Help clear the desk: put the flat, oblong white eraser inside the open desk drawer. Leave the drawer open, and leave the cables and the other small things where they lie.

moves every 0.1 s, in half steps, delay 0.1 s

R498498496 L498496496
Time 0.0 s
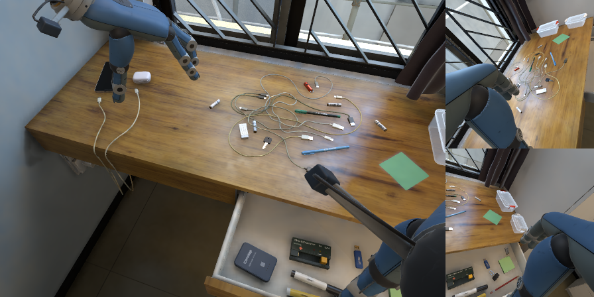C553 R563610276500600500590500544153t526483696i537667699m507668700r478668694e503460192 L458610381500600500411500455154t526517696i537333698m507332700r478331694e398447331

Li499500500m500503500
Li496500500m500531498r500517502
Li493500499m501569477r500566490
Li492500499m503586440r502594454
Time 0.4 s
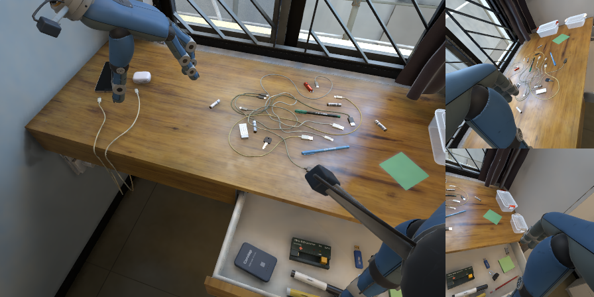C553 R563610276500600500590500545153t526483696i537667699m507668700r478668694e503460192 L458610381500600500410500455141t526517696i533334698m507368695r478357695e398446331

Li494500499m503562433r504580417
Lm503527452r504537426
hold
L500498497m500502490r500499488
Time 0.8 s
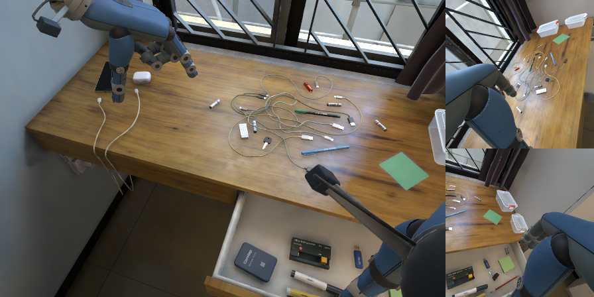C553 R563610276500600500590500545153t526483696i537667699m507668700r478668694e503461192 L458610381500600500411500455110t526518696i527334697m510429628r482436612e398446331

Lm500500493
Lt500498501i499508502r500500499
L504500498500502500500t500490502i499519503
L511502499500504500500t500489502i500519502m500500499
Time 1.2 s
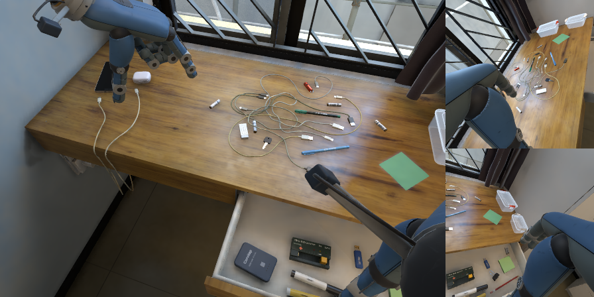C553 R563610276500600500590500545153t526483696i537667699m507668700r478668694e503461192 L458610381500600500410500455106t527516697i527338699m511430620r482435606e398447331

L520508501500506500500t500487501i500513501
L529512504501510498500t500489500i500510500
L536514504501512498500t500490500i500510500
L543518505501512498500t500490500i500509500
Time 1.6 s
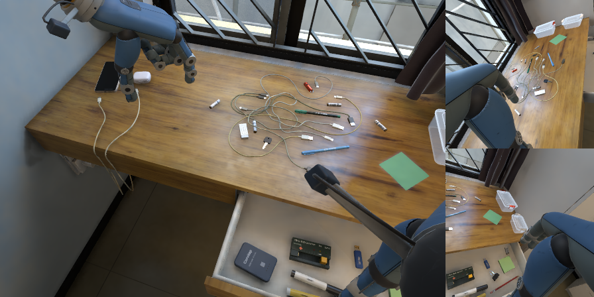C553 R563610276500600500590500545153t526483696i537667699m507668700r478668694e503461192 L462612382500600500409500459080t527500698i527358700m511430620r482435606e398449334

L550522506501512498500t500490500i500510500
L559526508501512498500t500490500i500510500
L566528509501512498500t500491500i500510500
L570530510501512498500t500490500i501511491
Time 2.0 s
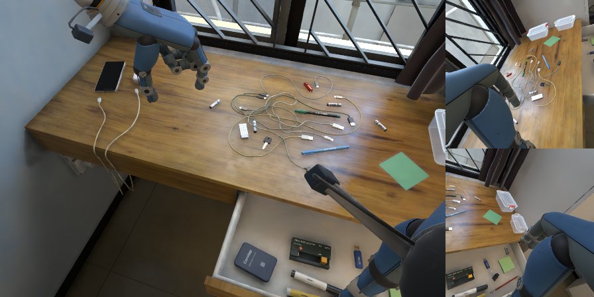C553 R563610276500600500590500545153t526483696i537667699m507668700r478668694e503460192 L473618384499600500405499467060t527487698i527373700m511430620r482435606e401456342

L573532513501510496500t500491500i500505497
L573534513501510496500t500491499i501504492
L573534513501512496500t500491494
L573536513503512497500t501492492i500501499
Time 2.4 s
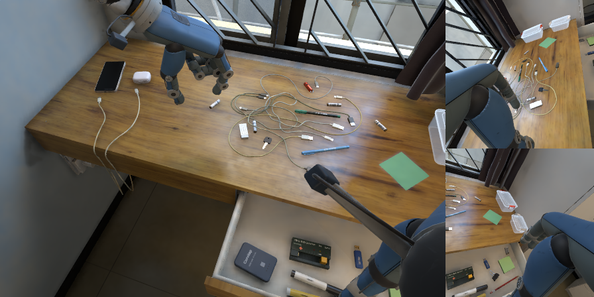C553 R563610276500600500590500545153t526483696i537667699m507668700r478668694e503460192 L484624386498600499404498473046t527477698i528380693m511430620r482435606e405463347

L572540512503512497500t500494500i500507498m500500498r500500498
L569546512501512496500t500502503i500500499m500500501r500500501
L563552510501512496500t499503505m500500501r500500501
L557556510501512496500t500501498m500500501r500500501
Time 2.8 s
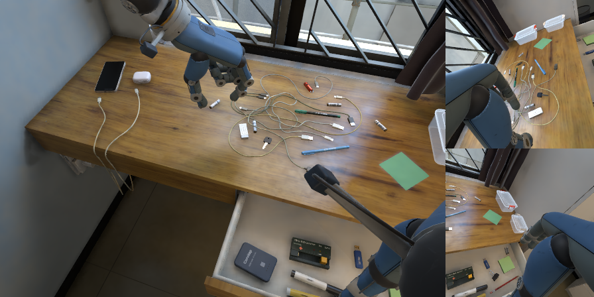C553 R563610276500600500590500545153t526483696i537667699m507668700r478668694e503460192 L497632389498600499402498481039t527472696i528384690m511430619r482436606e415472351

L549558508503510497500t501495495i500501500
L540556506504510495500t500490500i501509499m500500496r500500496
L531554503504508495500t500500498i500500501m500500499r499500500
L524548502502508494500t499501496i500497500m500500501r500500501
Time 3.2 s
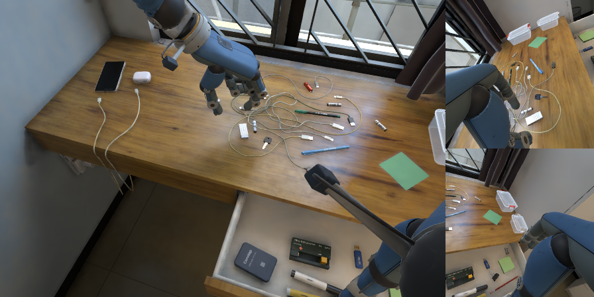C553 R563610276500600500590500545153t526483696i537667699m507668700r478668694e503460192 L506644390498600499401498488032t527466695i528386690m511430617r482435604e428485353

L519542503t498505496
L514536502t500502497
L508528499501500498500t501500498
L507520498
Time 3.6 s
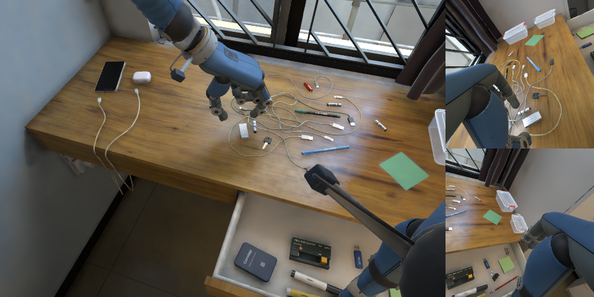C553 R563610276500600500590500545153t526483696i537667699m507668700r478668694e503460192 L509651391500600499400500491039t527470690i528381690m511430620r482435607e431491355

L504510495e509528508
Le505522507
hold
hold
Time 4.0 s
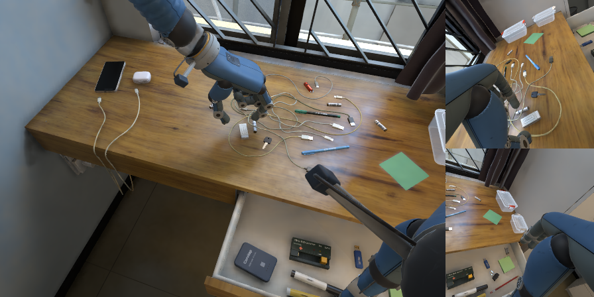C553 R563610276500600500590500545153t526483696i537667699m507668700r478668694e503460192 L509653391499600500400499491038t528469689i528381690m511430620r482435607e431494356

hold
hold
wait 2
L497494495
hold
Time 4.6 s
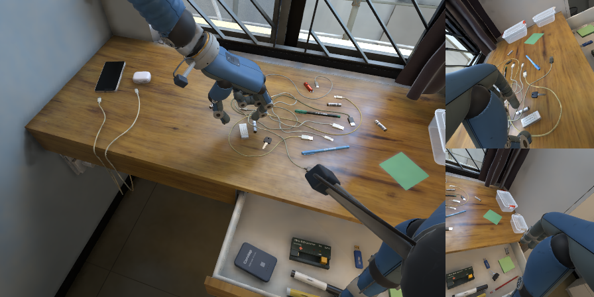C553 R563610276500600500590500545153t526483696i537667699m507668700r478668694e503460192 L509653391500600500400500491038t528469689i528381690m511430620r482435607e430495356

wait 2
L498496496
hold
Lt500498497i501505492
L502500489t501490489i503512488
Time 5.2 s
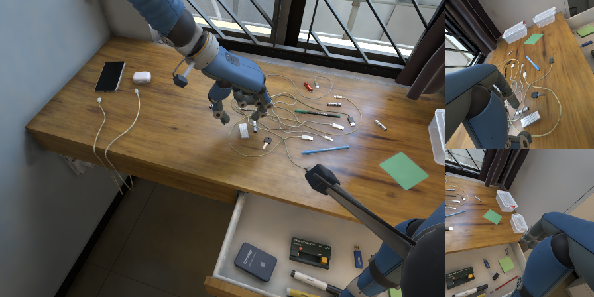C553 R563610276500600500590500545153t526483696i537667699m507668700r478668694e503460192 L509653391500600500400500491037t528469689i528381690m511430620r482435607e430494356

L504506480t502489488i503511490
L509516468t501491491i501503495
L512524465i500502499
L511530469t499506506i500503499m500500499r500500499
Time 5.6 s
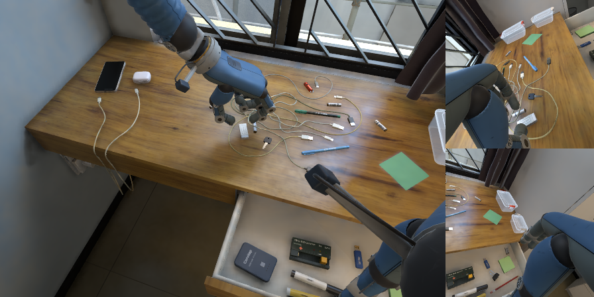C553 R563610276500600500590500545153t526483696i537667699m507668700r478668694e503460192 L511655388500600500400500491020t529457676i531392678m511430620r482435607e430495357

L508532478t500505506i501505499m500500496r500500497
L502534486t500501498i500501500m500500501r499500500
L501530493501500498500t501496495m500500501r500500501
L497524495
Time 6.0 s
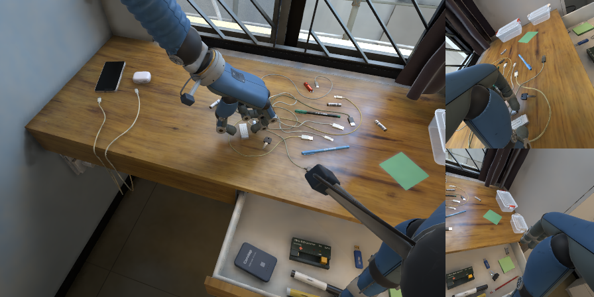C553 R563610276500600500590500545153t526483696i537667699m507668700r478668694e503460192 L512661385499600500400499491022t529460679i531395678m511430619r481435605e432500358

L498518496t500497499
L498514496t500497499i500502500
L498514496t500495499i500504499m500500496r500500496
L498510496t500495500i501505500m500500501r500500501
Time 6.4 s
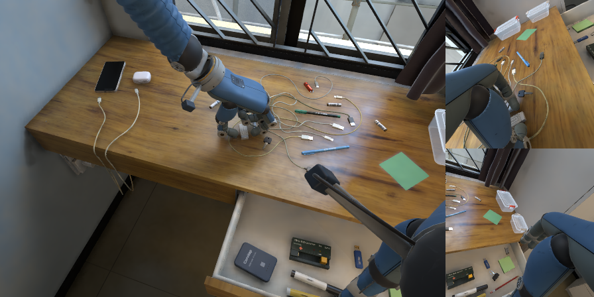C553 R563610276500600500590500545153t526483696i537667699m507668700r478668694e503460192 L512666385499600500400499491017t529456676i531396678m511430618r482435606e433504359

L498504496i501504500m500500501r500500501
Li500503501
Lt500498500i500504501
Lt500498500i500504501
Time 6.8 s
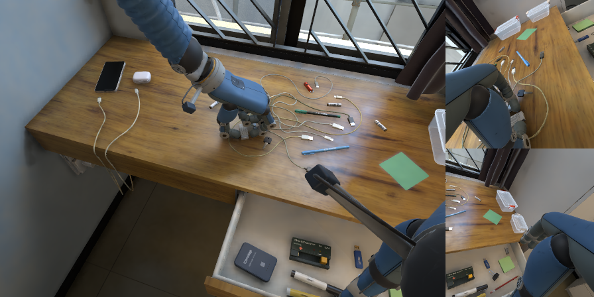C553 R563610276500600500590500545153t526483696i537667699m507668700r478668694e503460192 L513666385500600500400500491011t530451676i532400678m511430619r482435607e433505359

L494502495t500497500i500504501
Lt500496500i501504501
Lt500496500i501504501
Lt500501500i500501500
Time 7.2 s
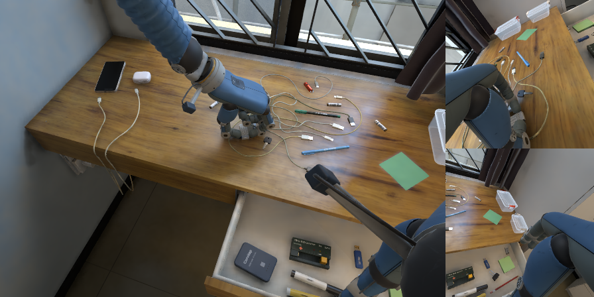C553 R563610276500600500590500545153t526483696i537667699m507668700r478668694e503460192 L513666385500600500400500490006t530449676i532404678m511430619r482435607e433505359

L494502495t500499499i500502499m500500499r500500498
L494498495t500496498i500504498m500501495r500500495
L494490495t501494498i501505498
L494478495m500501495r500500495
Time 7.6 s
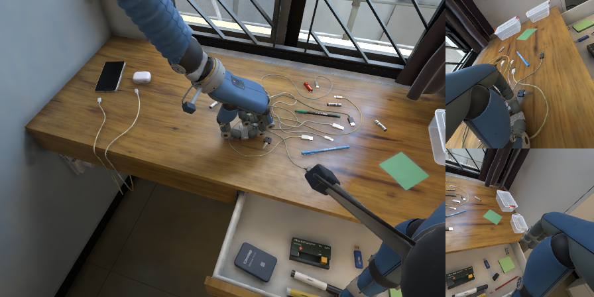C553 R563610276500600500590500545153t526483696i537667699m507668700r478668694e503460192 L513666385500600500400500490005t529448676i532405678m511431616r482435603e433505359

L497462495t501493498i501506498m500500495r500500495e497486497
L498448496m500500495
L498442493m500500495r500499496
L498446493i501506498m500500495r500499496
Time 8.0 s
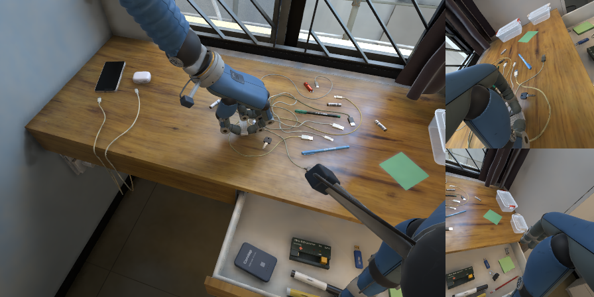C553 R563610276500600500590500545153t526483696i537667699m507668700r478668694e503460192 L512660385500600500400500491003t529447676i533406678m511431610r482435598e431501359

L497464495m500500495r500499496
L497482495m500500495r500499496
Lm500499496r500499497
Lm500498497r500498497
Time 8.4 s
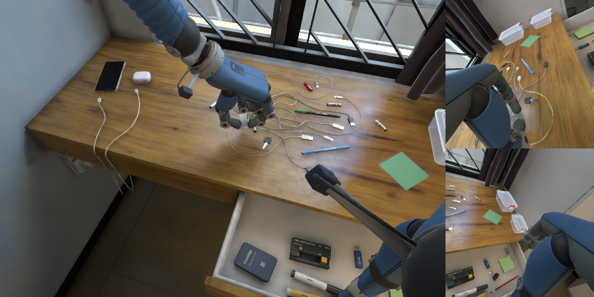C553 R563610276500600500590500545153t526483696i537667699m507668700r478668694e503460192 L512655385500600500400500491003t529447676i533406678m511431603r482433592e430495357

hold
L499496489500504500500
L502492470500510500500
L509488444500520500500
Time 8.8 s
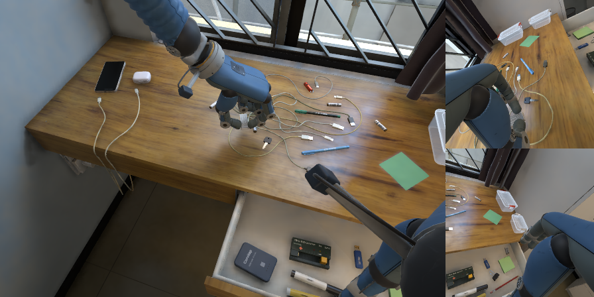C553 R563610276500600500590500545153t526483696i537667699m507668700r478668694e503460192 L513655383500600500400500493004t529447676i533406678m511429602r482432590e430495357

L516484414501530498500
L520484391501540498500e546492465
L522486376500544500500e555492458
L520490372499544502500e563496451
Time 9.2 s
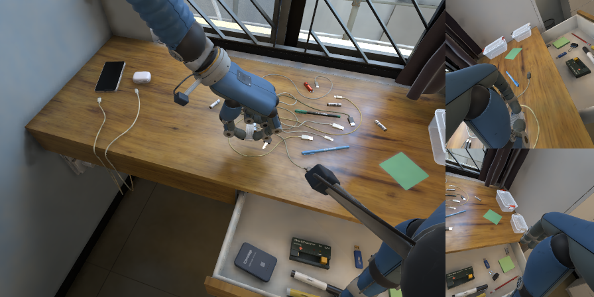C553 R563610276500600500590500545153t526483696i537667699m507668700r478668694e503460192 L516652367501600501401501514004t529447676i533406678m511429602r482432590e434492352

L522492371499544502500e571498445
L523494369499546502500e574502442
L524496368499546502500
L523498369499546502500
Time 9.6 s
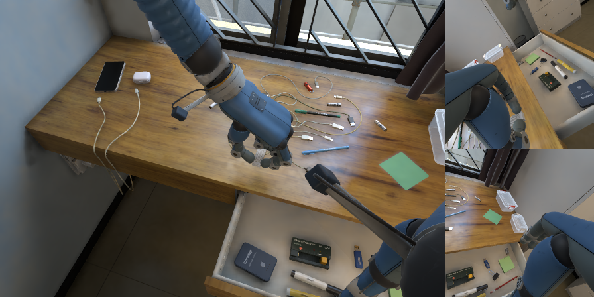C553 R563610276500600500590500545153t526483696i537667699m507668700r478668694e503460192 L520651348500600501407500537004t529447676i533406678m511429602r482432590e441490347

L523500369497544500500
L523508375497542500500e571522439
L519526389497534500500
L515546412499526502500
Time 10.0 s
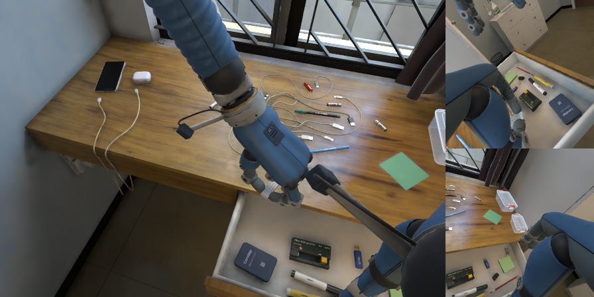C553 R563610276500600500590500545153t526483696i537667699m507668700r478668694e503460192 L524653326500600501420500560004t529447676i533406678m511429602r482432590e451489336

L510566443
L503578469498506499500
L500584487e519592527
L498584496e512594532
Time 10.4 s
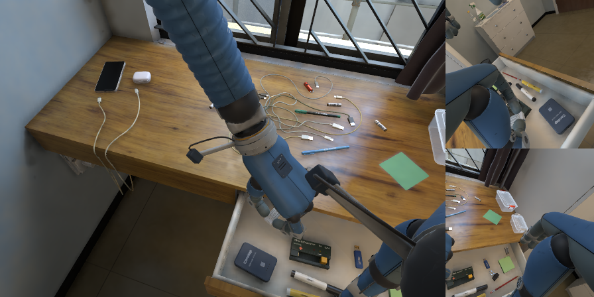C553 R563610276500600500590500545153t526483696i537667699m507668700r478668694e503460192 L526664317499600501426499567004t529447676i533406678m511429602r482432590e460498332

L500584500
L500584500
L498584499
L497578500
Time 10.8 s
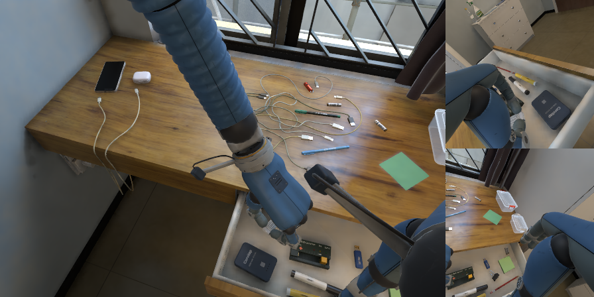C553 R563610276500600500590500545153t526483696i537667699m507668700r478668694e503460192 L526679316499600500426499567004t529447676i533406678m511429602r482432590e462512336

L497562500
L497546500e502562510
L498534499t502493498m500499499r499499500
L498524499
